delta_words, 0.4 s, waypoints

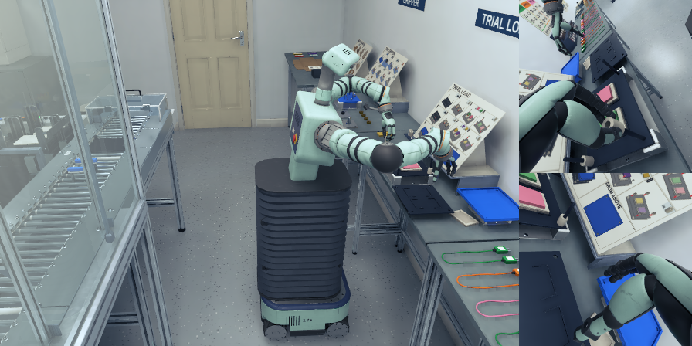R 669 735 1327, 0 100 0, 84 0 55, 78, tips 13 -6 104, 18 85 105, 4 84 105. L 567 735 1708, 1 100 -1, -29 1 96, 11, tips 13 -26 104, 17 -50 106, 3 -50 105. Base. Camera 877, -1 47 88, 100 3 0

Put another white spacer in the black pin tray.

R right 0 cw 1 close 1t500500500i500500500m500500500 L down 25 tipleft 1 close 11t501490498i500505499m500504498 B500499500
